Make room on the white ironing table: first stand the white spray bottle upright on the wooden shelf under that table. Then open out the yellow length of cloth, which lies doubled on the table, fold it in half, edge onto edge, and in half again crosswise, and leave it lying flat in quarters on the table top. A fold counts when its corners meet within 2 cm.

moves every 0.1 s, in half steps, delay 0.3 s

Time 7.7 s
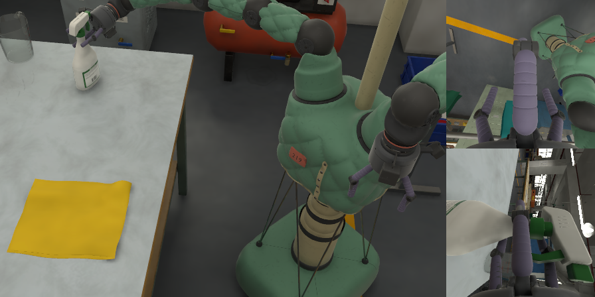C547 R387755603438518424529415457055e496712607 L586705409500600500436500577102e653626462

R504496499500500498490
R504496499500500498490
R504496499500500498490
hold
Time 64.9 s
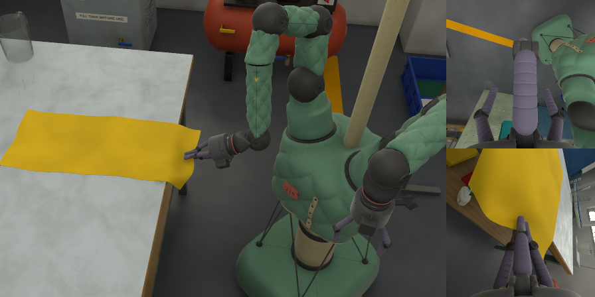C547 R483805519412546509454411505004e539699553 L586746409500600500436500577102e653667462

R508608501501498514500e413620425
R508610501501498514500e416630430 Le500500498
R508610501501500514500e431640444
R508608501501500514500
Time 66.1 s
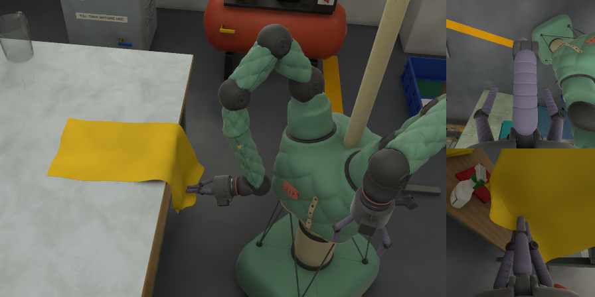C547 R485853519404528509472404503004e518755534 L586746409500600500436500577102e654667462

R512412500495500452500
R512408500495502450500
R511404502495502452500
R509400502495502452500e552324572
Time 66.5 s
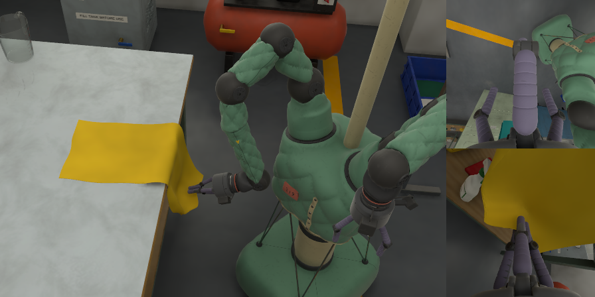C547 R487844519413548508452412504004e517733535 L586746409500600500436500577102e654668462

R506396501495500452500e560336582
R500390502496500454500
R498388500494500454500
R496384501494500454500
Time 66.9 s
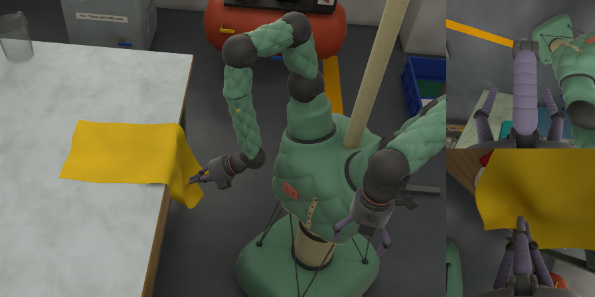C547 R488831519425566508434425506004e523706544 L586746409500600500436500577102e653667462

R494382499494500454500
R494382499494500454500
R493384497494500456500
R493390495492500459500
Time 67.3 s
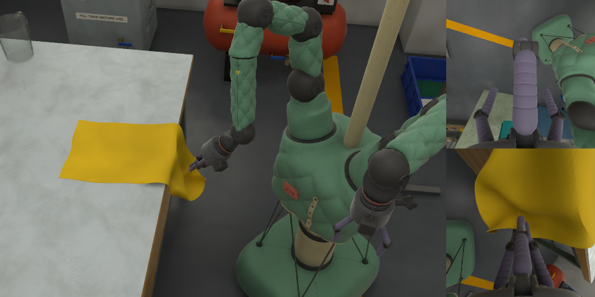C547 R487812520446584507417445508004e532685558 L586746409500600500436500577102e653667461

R495416495494500469500
R497448494494498481500
hold
hold
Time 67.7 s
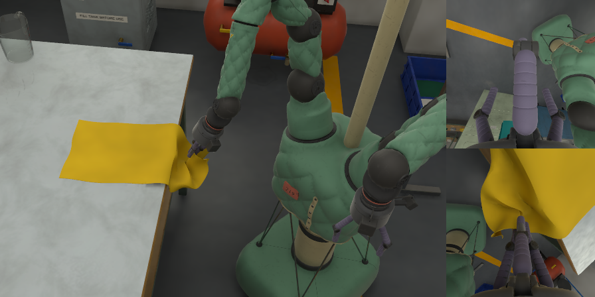C547 R486796520465594505407465510004e538674567 L586746409500600500436500577102e653667461

R502494500
hold
hold
hold
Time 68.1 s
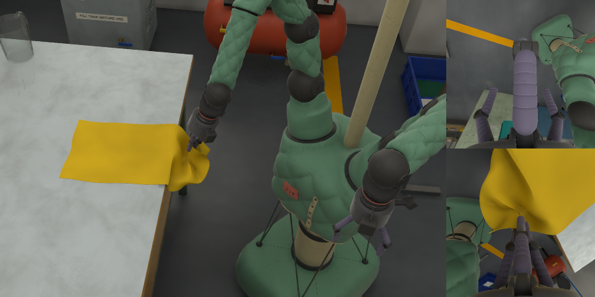C547 R486793519469595503405469509004e539673568 L586746409500600500436500577102e653667462

hold
hold
hold
hold
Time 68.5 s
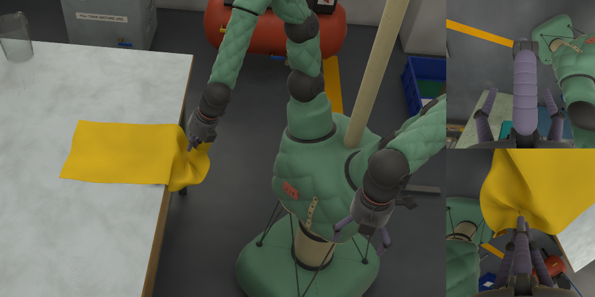C547 R486793519469595503405469509004e539673568 L586746409500600500436500577102e653667462

hold
hold
hold
hold
hold
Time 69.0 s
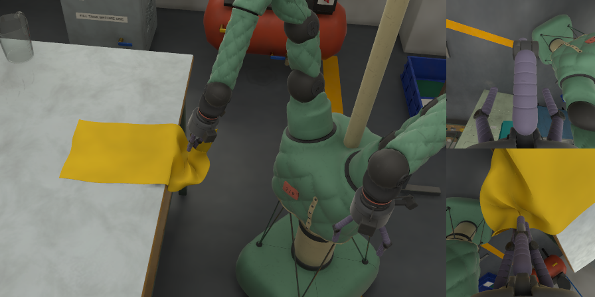C547 R486793519469595503405469509004e539673568 L586746409500600500436500577102e653667462

hold
hold
hold
hold
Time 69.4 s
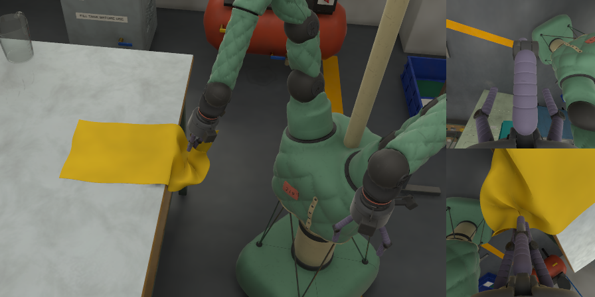C547 R486793519469595503405469509004e539673568 L586746409500600500436500577102e653667462

hold
R484476503499502486500
R466456504499502472500
R446442504497500460500
R433446502494498456500
R421456500494496458500
R409468501495494462500
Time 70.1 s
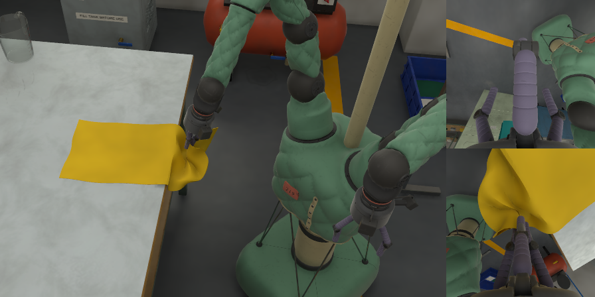C547 R480787520482598503402482510004e537672569 L586746409500600500436500577102e653667462

R401478502495494464500
R395486503496494466500
R393488503496494466500
R393488505496494468500
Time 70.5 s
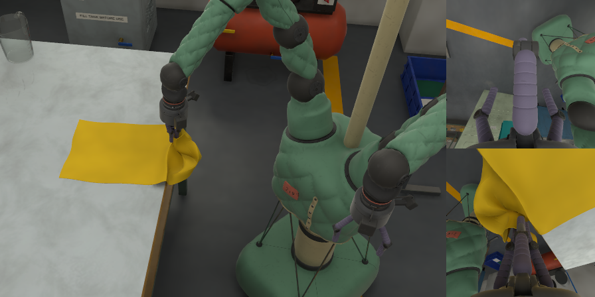C547 R468783520501600501400501508004e527676565 L586746409500600500436500577102e654667462

R393490505496496468500
R393492505498496470500
R391498506499496474500
R393502505498498480500
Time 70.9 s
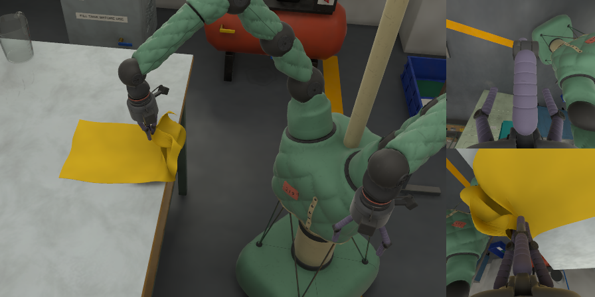C547 R449781520521598499402521505004e511687559 L586746409500600500436500577102e654667462

R403504506499500486500
R413506504500500490500
R427504503501500492500
R450504503501500494500
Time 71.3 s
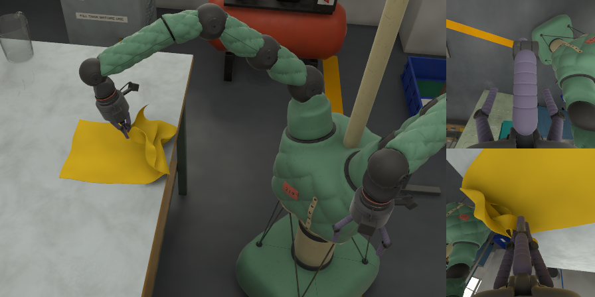C547 R434781521532595498405532504004e495705551 L586746409500600500436500577102e654667462

hold
hold
hold
hold
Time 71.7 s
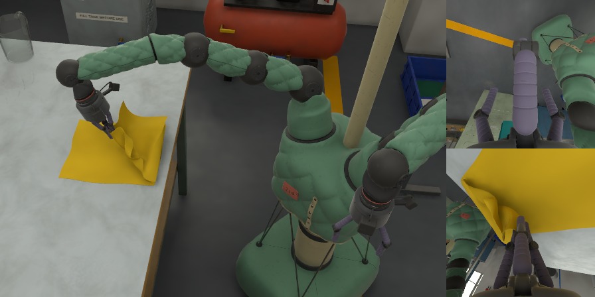C547 R424782521536593498407536503004e487722545 L586746409500600500436500577102e654667462

hold
hold
hold
hold
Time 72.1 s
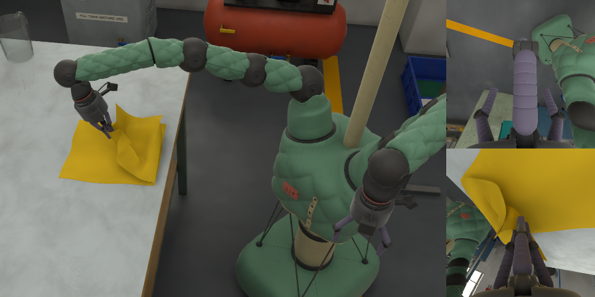C547 R424782521536593499407536504004e487723545 L586746409500600500436500577102e654667462

R506496499
hold
hold
hold
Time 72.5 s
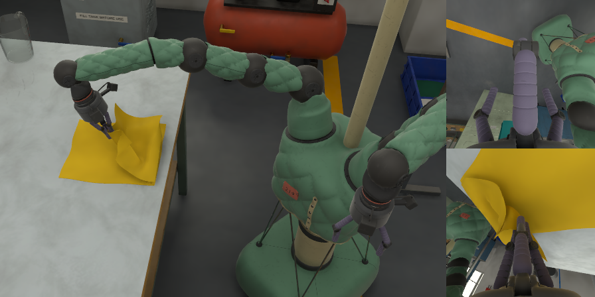C547 R424782521536593499407536504004e487723545 L586746409500600500436500577102e654667462

R502496502
hold
hold
hold
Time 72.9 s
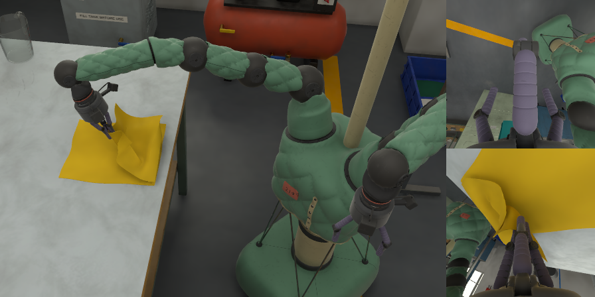C547 R424782521536593499407536504004e487722545 L586746409500600500436500577102e654667462

hold
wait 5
R472506501501500516500
R440516503502500530500
R415526503502500542500
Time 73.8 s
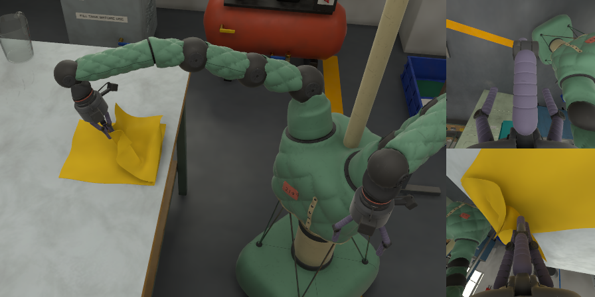C547 R424782521536593499407536504004e487722545 L586746409500600500436500577102e654667462

R407534505502500546500
R409540505502500544500
R413544504502500542500
R415546503501500540500
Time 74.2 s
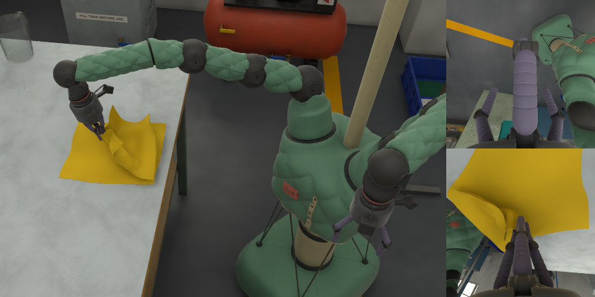C547 R413786522520598499402520504004e486724544 L586746409500600500436500577102e654667462

R421544504501500538500
R444532504501500528500
hold
hold
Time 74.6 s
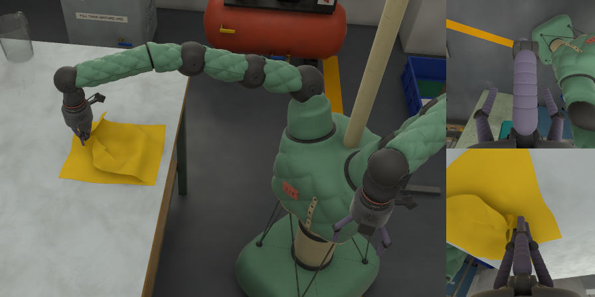C547 R399794522497600500400497504004e485727544 L586746409500600500436500577102e654667462

R498498500
hold
hold
hold
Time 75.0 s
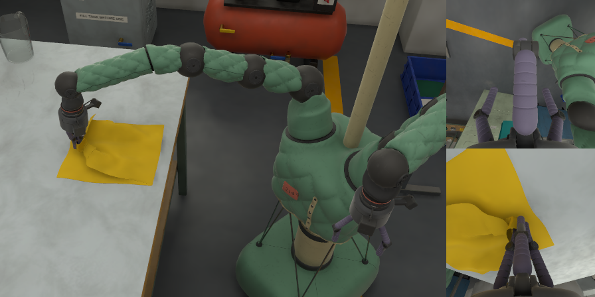C547 R396796522492600501400492504004e485727545 L586746409500600500436500577102e654667462

hold
hold
hold
hold
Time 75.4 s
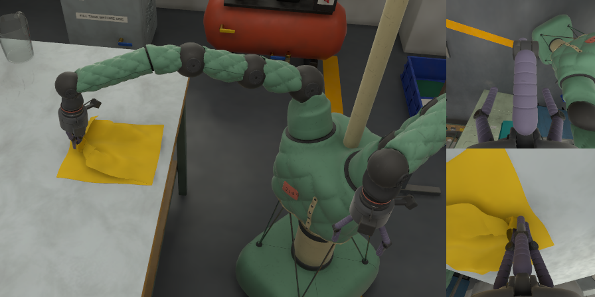C547 R396796522492600501400492504004e485727545 L586746409500600500436500577102e654667462

hold
hold
hold
hold
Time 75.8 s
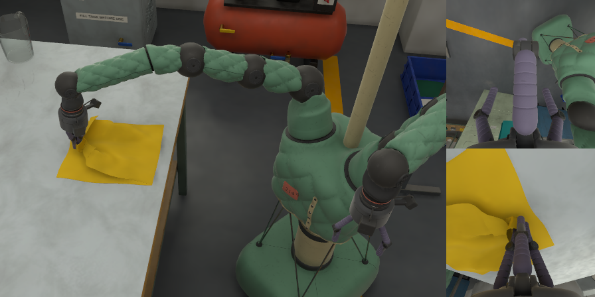C547 R396796522492600501400492504004e485727545 L586746409500600500436500577102e654667462

hold
hold
hold
hold
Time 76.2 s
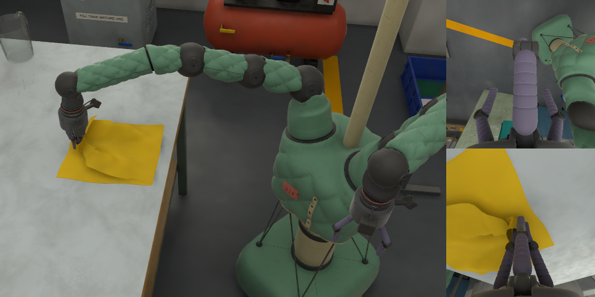C547 R396796522492600501400492504004e485727545 L586746409500600500436500577102e654667462

hold
hold
R502496502500500502532
hold
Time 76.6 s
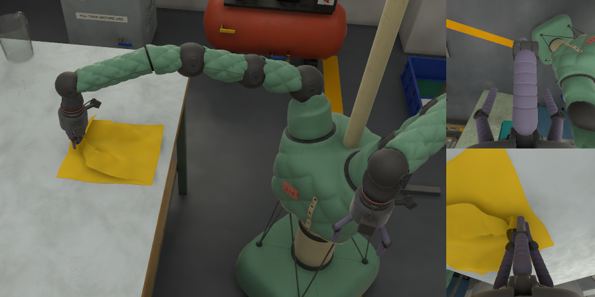C547 R396796522492600501400492504004e485727545 L586746409500600500436500577102e654667462

hold
hold
hold
hold
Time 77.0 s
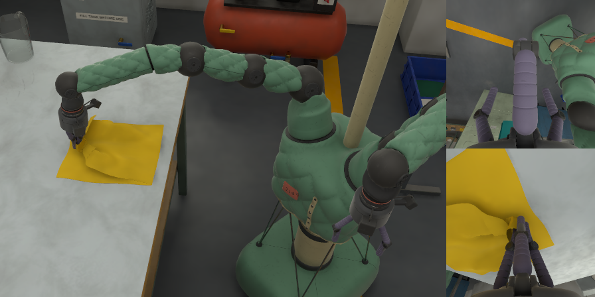C547 R396796522491600501400491504013e485726545 L586746409500600500436500577102e654667462

R504496499
hold
hold
hold
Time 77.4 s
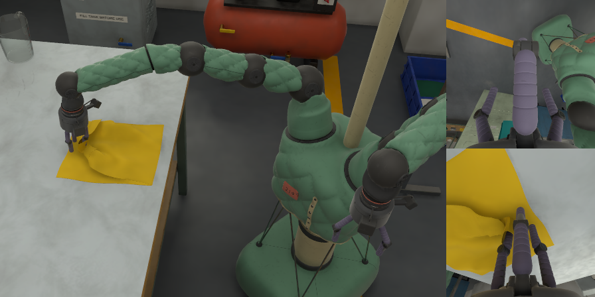C547 R396796522491600501400491504036e486726545 L586746409500600500436500577102e654667462

hold
hold
R498494500498500502500
R482484501500500510500
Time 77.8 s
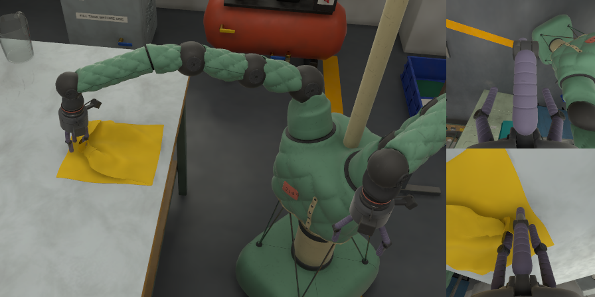C547 R396796522491600501400491504036e486726545 L586746409500600500436500577102e654667462

R468466502501500516500
R470434502501500516500
R488406500500500510518
R526398499499500492500
R565404498499500474536
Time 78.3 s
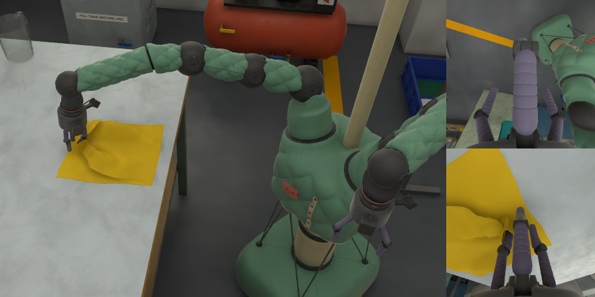C547 R392793522485599501401485504036e486726544 L586746409500600500436500577102e654667462

R593416497499500460500
R599426496498500456500
R577448498498500466500
R549470499
